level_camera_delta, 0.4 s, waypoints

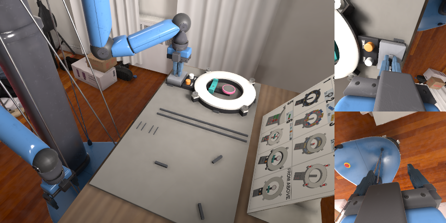R -370 839 416, 0 100 0, -47 0 -88, 94. L 64 577 872, 0 100 -1, -92 0 39, 11. Base. Camera 1393, 2 69 73, 100 -3 0

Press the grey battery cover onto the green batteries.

R500500500 L501510500500500500489 B500500500
